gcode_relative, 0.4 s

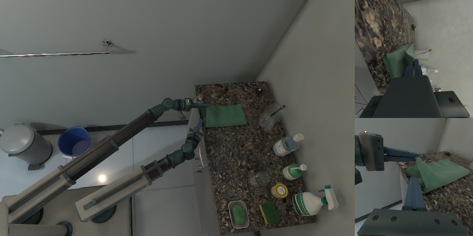R 450 -728 913, 82 -47 -32, -50 -87 0, 0. L 533 -771 944, 0 -98 -19, 1 -19 98, 3. Camera -75 -443 2075, 43 -12 -90, -12 -99 7

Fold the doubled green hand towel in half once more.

T1 G91 G1 X2.1 Y-4.9 Z-3.6 A0.3 B0.7 C0.0 S2.5
T2 G91 G1 X-0.3 Y-0.5 Z2.6 A-0.7 B-0.3 C0.0 S0.0
